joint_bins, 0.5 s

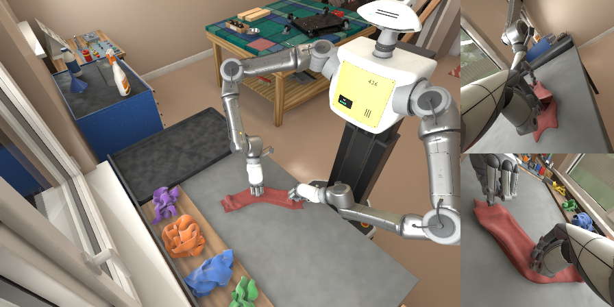R joints 73 52 -107 98 -123 15 -151, 530 -127 19, -1 0 -100, 57 82 0, 5, tips 17 40 134, 25 61 135, 7 62 135, -11 58 132. L joints 43 49 -97 109 -49 -20 102, 432 9 25, 18 -36 -92, -42 81 -40, 0, tips 22 -48 87, 19 -50 134, 7 -47 80, -10 -43 71. Torso joints 780. Base. Camera 1027 449 1061, -37 -59 -72, -81 59 -7

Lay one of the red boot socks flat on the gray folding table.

128 128 128 128 128 128 128 15 128 128 128 128 128 128 128 128 128 128 128 128 127 123 129 123 129 128 127 0 128 128 128 128 128 128 128 128 128 128 128 128 128 128 128 128
